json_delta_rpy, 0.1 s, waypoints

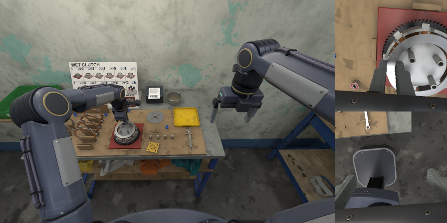R 389 -218 337, 0 0 -100, 0 -100 0, 110. L 598 220 89, 12 0 -99, -99 1 -12, 13. Base. Camera 54 -1 723, 70 -1 -72, -1 -100 0

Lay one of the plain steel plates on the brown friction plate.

{"right": {"position": {"x": 0.3, "y": 0.7, "z": -0.1}}, "left": {"position": {"x": 0.0, "y": 0.0, "z": -10.0}, "rotation": {"roll": 0.0, "pitch": 0.7, "yaw": 0.0}, "grip": 0.25}, "base": {"forward": 0.1, "left": -0.9, "turn_left": 0.0}}
